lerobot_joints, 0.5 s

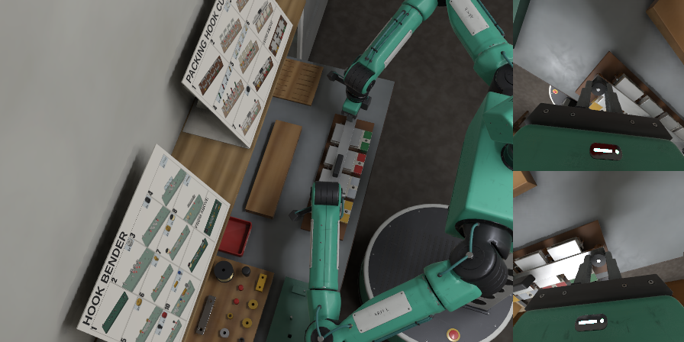R joints 84 56 -103 122 78 -77 -104, 465 -249 57, -1 0 -100, -15 -99 0, 27. L joints 58 38 -73 120 -113 99 106, 460 131 58, 0 0 -100, 50 -86 0, 25. Torso joints 598. Base. Camera 387 742 1755, 17 -38 -91, -95 -31 -4
{"right_j1.pos": 84.3, "right_j2.pos": 56.2, "right_j3.pos": -103.3, "right_j4.pos": 121.8, "right_j5.pos": 77.7, "right_j6.pos": -76.7, "right_j7.pos": -104.1, "right_grip.pos": 24, "left_j1.pos": 57.9, "left_j2.pos": 38.3, "left_j3.pos": -72.5, "left_j4.pos": 119.8, "left_j5.pos": -113.4, "left_j6.pos": 98.8, "left_j7.pos": 106.0, "left_grip.pos": 23, "t1.pos": 597.8, "forward.pos": 0.0, "left.pos": 0.0, "turn_left.pos": 0.0}

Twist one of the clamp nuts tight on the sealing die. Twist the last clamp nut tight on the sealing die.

{"right_j1.pos": 82.6, "right_j2.pos": 56.4, "right_j3.pos": -101.2, "right_j4.pos": 121.7, "right_j5.pos": 77.2, "right_j6.pos": -77.4, "right_j7.pos": -60.0, "right_grip.pos": 9, "left_j1.pos": 62.2, "left_j2.pos": 39.0, "left_j3.pos": -77.7, "left_j4.pos": 119.6, "left_j5.pos": -111.4, "left_j6.pos": 95.5, "left_j7.pos": 62.5, "left_grip.pos": 9, "t1.pos": 597.8, "forward.pos": 0.0, "left.pos": -0.1, "turn_left.pos": 0.0}
